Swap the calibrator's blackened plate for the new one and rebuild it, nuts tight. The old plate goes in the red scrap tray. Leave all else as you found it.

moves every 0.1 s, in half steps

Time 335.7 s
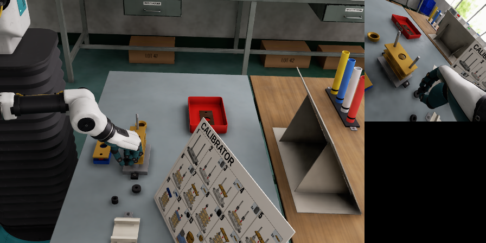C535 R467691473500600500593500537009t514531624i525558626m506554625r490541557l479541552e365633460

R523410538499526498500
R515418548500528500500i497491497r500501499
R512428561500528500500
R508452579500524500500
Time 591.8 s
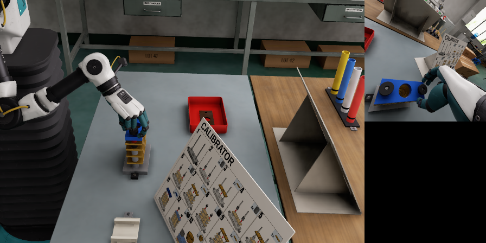C535 R468679492500600500592500460042t515518624i524575625m506575625r490540563l479539558e376669496

R500496504502426499500r500500502l500500502
R499496503502428499500r500500502
R499498503502428499500r500500502
R499498503502428499500
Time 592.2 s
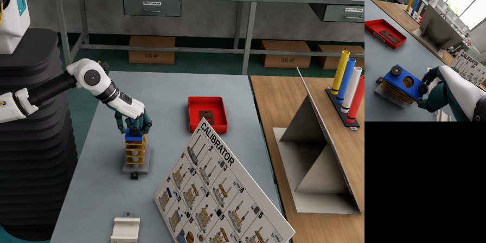C535 R468680492500600500600500508041t515518624i524575625m506575625r490540565l479539559e369654474

R502496504503428501500
R501494502500426500500
R503494501502428499500
R503496501502428499500
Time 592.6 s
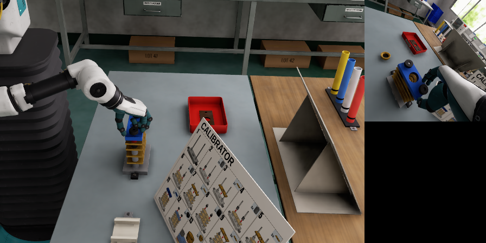C535 R468679492500600500584500555041t515518624i524575625m506575625r490540566l479539559e370641465

R501496502502428499500
R501496502500428500500
R501496502500428500500
R499496503500426500500
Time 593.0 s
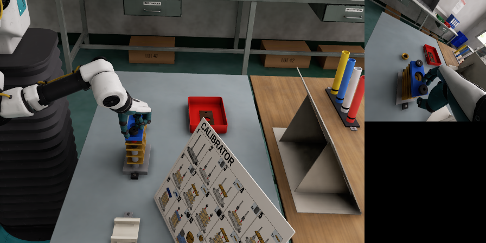C535 R469679492500600500554500584041t515519624i524575625m506575625r490540566l479539559e379644469

R499498503500428500500
R499496503500434500500
R499496503500444500500
R499496503498458501500
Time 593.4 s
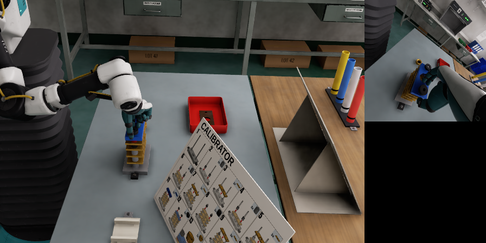C535 R469679492500600501508499600041t515519624i524575625m506575625r490540566l479539559e392647478

R498496501498472501500
R496496502
R496496502
hold
R498498501500500500500
